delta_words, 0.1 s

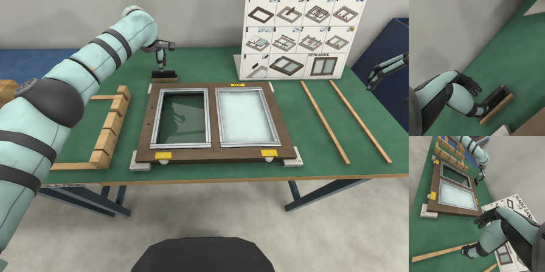R 390 230 268, -1 100 0, -73 0 68, 52, tips 13 7 104, 18 72 106, 3 71 105. L -159 371 575, 0 100 0, 3 0 -100, 27, tips 12 -20 105, 18 -59 105, 3 -59 105. Base. Camera 430, 0 83 56, 100 0 0

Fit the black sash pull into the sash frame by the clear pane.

R right 0 tipaway 0 open 1t500499500i500500500m500500500 L down 6 near 2 open 1t500501500 B500500500
